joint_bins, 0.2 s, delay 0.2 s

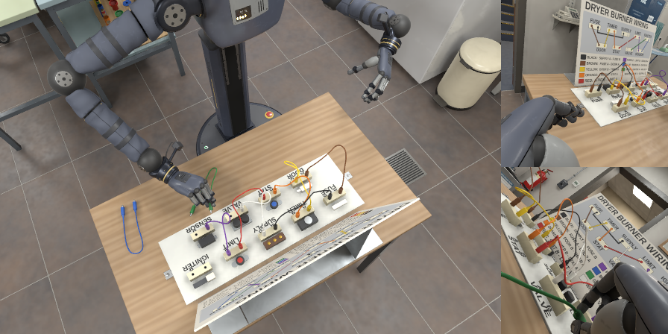R joints 10 81 -56 102 65 27 -15, 480 -368 57, 63 14 -77, 59 55 59, 1, tips 14 35 125, 16 58 126, 7 44 68, -10 41 60, -21 40 55. L joints -12 33 18 114 93 -73 2, 399 237 140, -16 -79 -59, -96 25 -9, 96, tips 15 12 123, 21 -106 124, 4 -106 125, -13 -107 122, -28 -104 102. Torso joints 764. Camera 941 -442 1131, -42 20 -89, 51 86 -4

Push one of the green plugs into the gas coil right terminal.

144 125 117 113 90 142 188 0 128 128 128 128 128 128 128 128 128 128 128 128 128 128 128 128 128 128 128 128 128 128 255 128 128 128 128 128 128 128 128 128 128 128 128 128 128 128 128
